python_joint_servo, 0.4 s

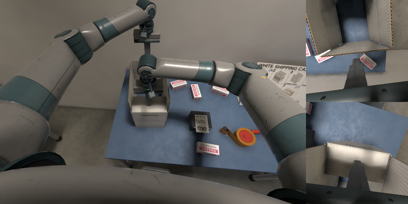R joints 69 7 -89 99 68 -91 82, 495 83 1010, 0 0 -100, -17 99 0, 0. L joints 75 17 -73 63 71 -94 53, 752 129 1083, 0 0 -100, -17 99 0, 0. Torso joints 915. Base. Head 8 58. Camera 126 11 1626, 52 7 -85, 14 -99 0
right.servo_j([1.197, 0.116, -1.559, 1.728, 1.192, -1.592, 1.433])
right.gripper.move(0.000)
left.servo_j([1.306, 0.294, -1.269, 1.093, 1.235, -1.641, 0.920])
left.gripper.move(0.000)
torso.move(0.915)
base.move(0.000, 0.000, 0.000)
head.move(0.139, 1.011)

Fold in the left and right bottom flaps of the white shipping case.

right.servo_j([1.192, 0.121, -1.562, 1.750, 1.187, -1.596, 1.449])
left.servo_j([1.262, 0.357, -1.261, 1.304, 1.230, -1.675, 1.054])
